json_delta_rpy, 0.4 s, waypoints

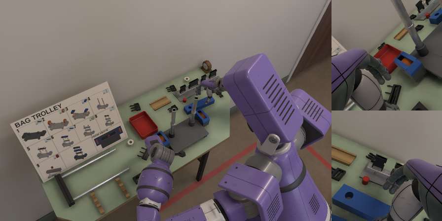R 509 -278 68, 8 19 -98, 93 -36 0, 54, tips 15 12 124, 23 81 125, 6 81 125, -10 40 66. L 473 136 102, 10 -5 -99, -84 54 -11, 48, tips 15 -15 125, 23 -78 125, 7 -78 125, -10 -40 66. Base. Camera 59 634 1223, 37 -49 -79, -77 -63 3

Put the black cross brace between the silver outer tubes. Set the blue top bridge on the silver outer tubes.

{"right": {"position": {"x": 0.0, "y": 0.0, "z": -0.9}, "thumb": {"thumb_x": 0.1, "thumb_y": -0.5, "thumb_z": 0.0}, "index": {"index_x": 0.0, "index_y": 0.1, "index_z": 0.0}, "middle": {"middle_x": 0.0, "middle_y": 0.7, "middle_z": 0.0}, "ring": {"ring_x": 0.0, "ring_y": 0.1, "ring_z": -0.4}}, "left": {"position": {"x": -12.5, "y": 50.9, "z": -48.3}, "rotation": {"roll": 12.9, "pitch": -1.2, "yaw": 17.2}, "grip": 0.51, "thumb": {"thumb_x": 0.1, "thumb_y": -0.4, "thumb_z": 0.0}, "middle": {"middle_x": 0.0, "middle_y": 0.7, "middle_z": 0.0}, "ring": {"ring_x": -0.1, "ring_y": -0.5, "ring_z": -0.5}}, "base": {"forward": -0.1, "left": 0.2, "turn_left": 0.0}}
